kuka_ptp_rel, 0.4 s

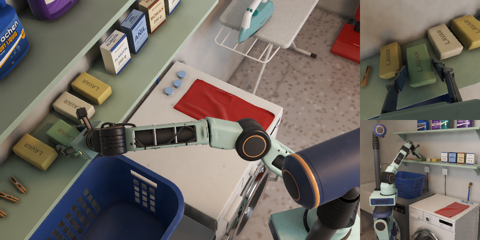R joints -53 48 47 46 -69 63 53, 387 718 1333, 57 48 -67, 64 -77 -1, 73. Torso joints 459. Camera -382 515 2478, 55 -9 -83, -23 -97 -4

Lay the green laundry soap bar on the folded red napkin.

PTP_REL {A1 -0.06, A2 0.05, A3 0.00, A4 -0.10, A5 -0.01, A6 0.03, A7 -0.06}
GRIP(48.7)
